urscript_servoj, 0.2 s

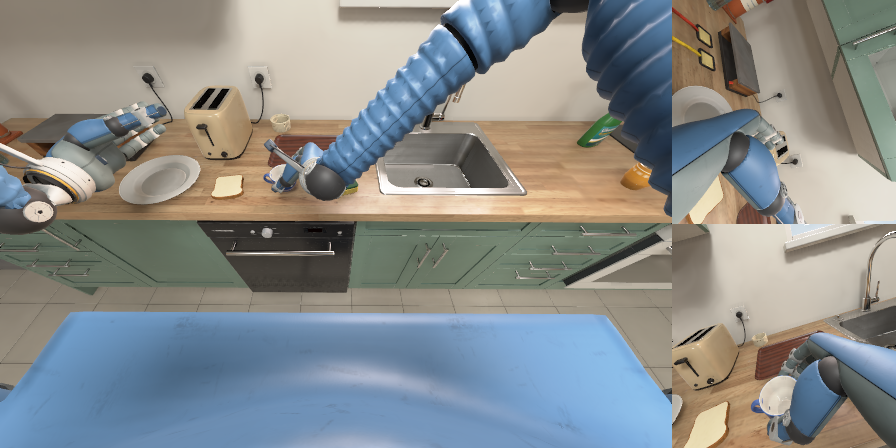R joints 115 0 46 113 29 58 9, 656 165 1007, 29 65 -70, 91 -41 0, 75, tips 26 20 198, 42 123 200, 11 120 199, -19 67 93. L joints 144 28 -28 133 -44 81 109, 640 462 1218, 75 -65 13, -65 -69 32, 154, tips 26 17 196, 37 -167 199, 7 -168 200, -22 -169 194. Torso joints 331. Camera 95 5 1487, 61 0 -79, 1 -100 0
servoj([2.0022, -0.0078, 0.8057, 1.9718, 0.5042, 1.0204, 0.1602]) # right
rq_move(130) # right
set_thumb([0.026, 0.020, 0.198]) # right
set_index([0.042, 0.123, 0.200]) # right
set_middle([0.011, 0.120, 0.199]) # right
set_ring([-0.019, 0.067, 0.093]) # right
servoj([2.5094, 0.4827, -0.4959, 2.3211, -0.7760, 1.4175, 1.9044]) # left
rq_move(0) # left
set_thumb([0.026, 0.017, 0.196]) # left
set_index([0.037, -0.167, 0.199]) # left
set_middle([0.007, -0.168, 0.200]) # left
set_ring([-0.022, -0.169, 0.194]) # left
set_torso([0.331])

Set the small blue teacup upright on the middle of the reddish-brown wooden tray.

servoj([2.0063, -0.0037, 0.8062, 1.9732, 0.5026, 1.0174, 0.1594]) # right
rq_move(155) # right
set_thumb([0.028, 0.037, 0.196]) # right
set_index([0.041, 0.115, 0.199]) # right
set_middle([0.011, 0.112, 0.197]) # right
set_ring([-0.019, 0.069, 0.090]) # right
servoj([2.5096, 0.4821, -0.4958, 2.3211, -0.7753, 1.4167, 1.9047]) # left
